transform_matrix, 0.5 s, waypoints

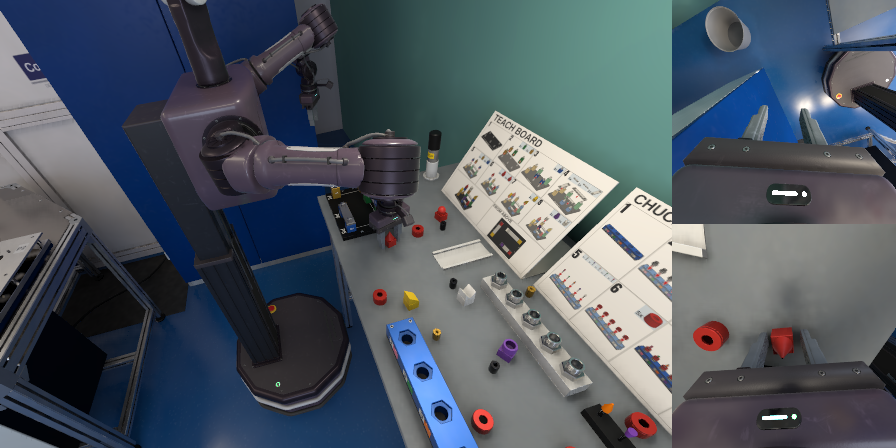R 417 -148 17, 0 0 -100, -96 -29 0, 46. L 323 533 142, -1 0 -100, -43 -90 0, 46. Base. Camera 180 -795 707, 10 74 -66, 97 -22 -11
right matrix: 0.294 -0.956 -0.004 0.417 -0.956 -0.294 -0.003 -0.148 0.002 0.004 -1.000 0.017; gripper: 0.046
left matrix: 0.901 -0.434 -0.011 0.323 -0.434 -0.901 0.001 0.533 -0.010 0.004 -1.000 0.142; gripper: 0.046
base: 0.000 0.000 0.000

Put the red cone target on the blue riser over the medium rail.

right matrix: 0.298 -0.954 -0.001 0.418 -0.954 -0.298 -0.003 -0.148 0.002 0.002 -1.000 0.017; gripper: 0.006
left matrix: 0.897 -0.441 -0.014 0.323 -0.441 -0.898 0.003 0.533 -0.014 0.004 -1.000 0.143
base: 0.000 -0.001 0.000
